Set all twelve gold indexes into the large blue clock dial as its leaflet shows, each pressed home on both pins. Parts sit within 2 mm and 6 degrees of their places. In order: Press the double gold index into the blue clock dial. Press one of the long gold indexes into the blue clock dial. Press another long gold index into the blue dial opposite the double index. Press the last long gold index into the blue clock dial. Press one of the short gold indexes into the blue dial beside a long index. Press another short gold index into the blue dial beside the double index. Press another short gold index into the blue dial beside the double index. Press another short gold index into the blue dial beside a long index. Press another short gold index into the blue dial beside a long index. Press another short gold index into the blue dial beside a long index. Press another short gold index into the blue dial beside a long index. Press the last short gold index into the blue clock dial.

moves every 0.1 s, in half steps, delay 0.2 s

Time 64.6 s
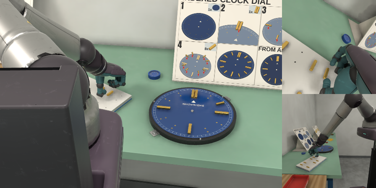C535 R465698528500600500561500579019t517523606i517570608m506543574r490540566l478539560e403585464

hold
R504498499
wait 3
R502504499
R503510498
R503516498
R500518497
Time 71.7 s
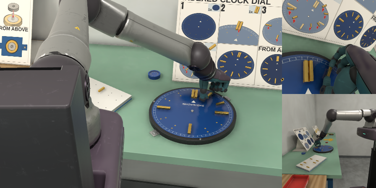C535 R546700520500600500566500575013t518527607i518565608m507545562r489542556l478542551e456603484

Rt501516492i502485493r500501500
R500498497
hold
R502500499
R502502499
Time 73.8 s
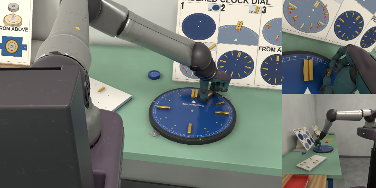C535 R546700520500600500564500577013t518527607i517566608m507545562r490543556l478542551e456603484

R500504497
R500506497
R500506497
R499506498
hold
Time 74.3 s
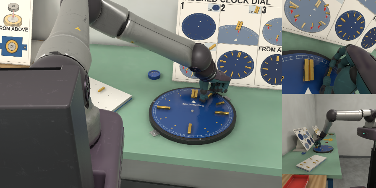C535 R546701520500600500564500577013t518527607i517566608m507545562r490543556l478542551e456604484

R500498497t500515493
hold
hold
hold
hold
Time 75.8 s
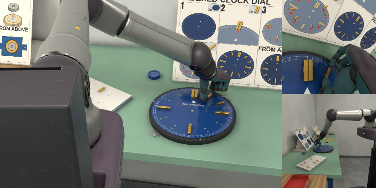C535 R546699520500600500564500577020t518523608i517570608m507545563r490543556l478541551e456603484

R472466498m500500505r500500503
R449474498r500500502l500501503
R416482499r500500502l500500502
R382490501500498500500r500500502e398478485
R352496501r500500502e375478474
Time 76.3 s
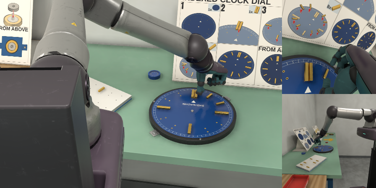C535 R542692520500600500564500577019t517523606i517571608m507543573r490541563l478540558e452597484

R334500499l501500501e361476462
R324500496500498500500
R322498496
R322498496
R323500497498498501500
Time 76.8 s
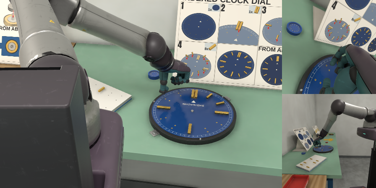C535 R507691520501600500563499578018t517523606i517571608m507543574r490541566l479539560e419590475

R324502499
R330504500498496501500
R338504498e452442436
R355506494e471446449
R383512496e483464466
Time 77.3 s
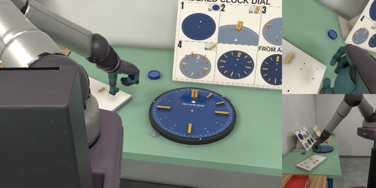C535 R472692520500600500562500579018t517523606i517571608m507543574r490541566l479539560e402582462

R414520498e486486481
R447526499500498500500e486510491
R472526498e488520497
R490522497e490524500
R498516497e494520502
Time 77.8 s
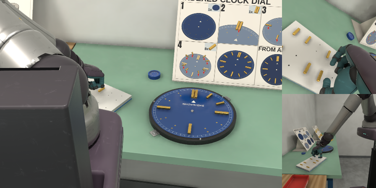C535 R448695520500600500561500579018t517523606i517571608m507543574r490541566l479539560e396576454

R502510496e497514502
R503504498
hold
hold
hold
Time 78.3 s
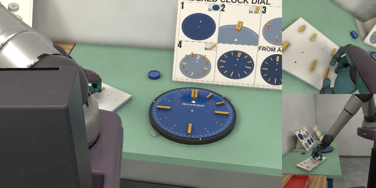C535 R447699520500600500561500580018t517523606i517571608m507543574r490541566l479539560e395579454

hold
hold
R503498498
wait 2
R503506498
R504510495
R504516495
R502516496
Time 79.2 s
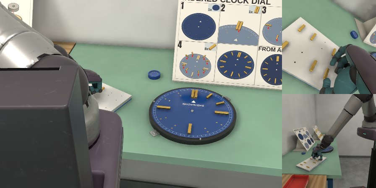C535 R447699520500600500561500579018t517523606i517571608m507543574r490541566l479539560e395580454

R502514499
R502508499t500505500i500495500
hold
R502502499i500495500
Rt500498500i500499500
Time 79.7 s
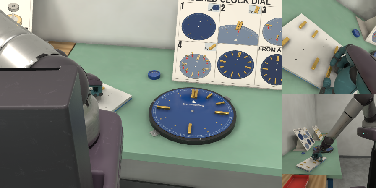C535 R447702520500600500561500579015t517526606i517568608m507543574r490541566l479539560e393584454

Rt500503498i501494497m500500499r500500499l500500499
Rt501510496i502489495m500500497r500500497l500500497
Rt501514495i502486494
Rm500500497r500500497l501500497
Rt502515494i503485493m500500497r500500497l501501498
R500498497t502516494i503485493m500500497l501501498
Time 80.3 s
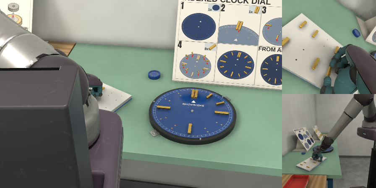C535 R447702520500600500561500579013t517527606i517566607m507543571r490541563l479539557e393584454

R500494497m500500497r500500497l500500498
R500488497
R502480499m500500497r500501497l500500498
R506464498501498502500
R515450497501494502500
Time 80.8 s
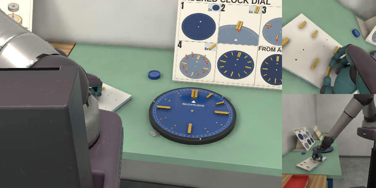C535 R447702520500600499561500579012t517527607i518566608m507543567r490541559l479540554e393583454

R542452497500486500500m500501498r500501498l500501498e498488494
R570460501500474500500e494528505
R610474505500460500500e498582528
R638482506500450500500e524608557
R657490510500442500500e565612586
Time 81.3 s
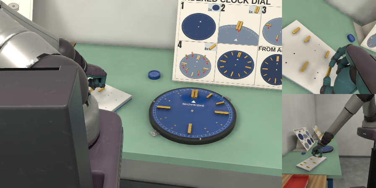C535 R453693520500600500555500584013t518527607i518566608m507544563r490542556l478541551e393580453

R667496510503438500500
R674500512503434500500
R675500514503434500500
R673498511501436502500e695560586
R665500507501440502500e696550563
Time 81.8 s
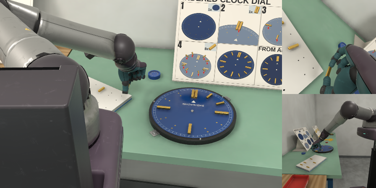C535 R485691522501600499516500599013t518527607i518566608m507544563r490542556l478541551e409601471

R643502503501448502500e674540539
R612506501501458502500e643532520
R573512499501472502500
R540520498500484500500
R516526498
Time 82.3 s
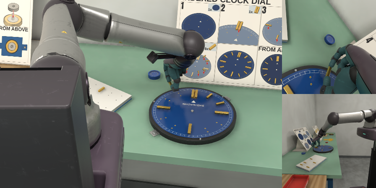C535 R518692525500600500473500596013t518527607i518565608m507544563r490542556l478541551e447612484

R504528499
R500524497
R500518497
R500510497
hold
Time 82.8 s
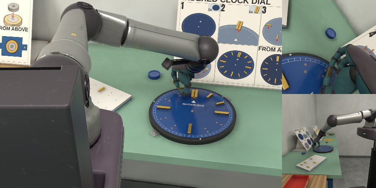C535 R523697525500600500466500594013t518527607i518566608m507544563r490542556l478541551e455615484

R500500500
hold
hold
hold
hold
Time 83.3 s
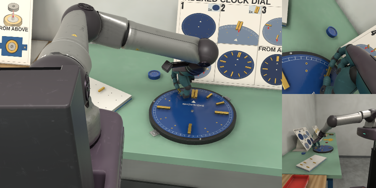C535 R523699525500600500466500594013t518527607i518566608m507544563r490542556l478541551e455616484

hold
R498498497
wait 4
R500502500500502500500t502516492i502486494m500501499r499501500l500501500
R500504500500504500500
R500506500
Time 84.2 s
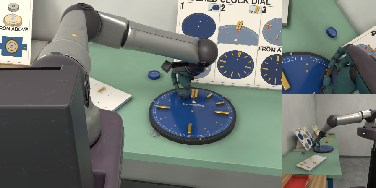C535 R523699525500600500467500594013t518527607i518566608m507544563r490542556l478541551e455616484

hold
R502504499
R502506499
R500506497
R499506498
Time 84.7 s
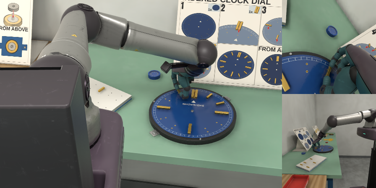C535 R523700525500600500468500595013t518528607i518566608m507545562r489543556l478542551e455616484

R499510498
R499498498
hold
hold
hold
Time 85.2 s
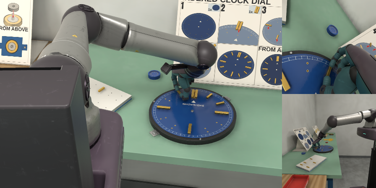C535 R523700525500600499468501595013t518528606i518566608m507545562r489543556l478542551e455617484

hold
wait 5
R499500498
R499502498
hold
R499504498
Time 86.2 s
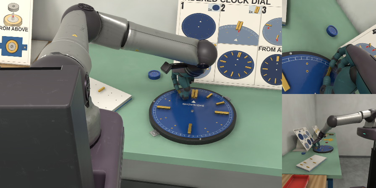C535 R523700525500600500468500595013t518528607i518566608m507545562r489543556l478542551e455616484

R499506498
R499508498t501515492i503485492
R499508498
hold
R499498498
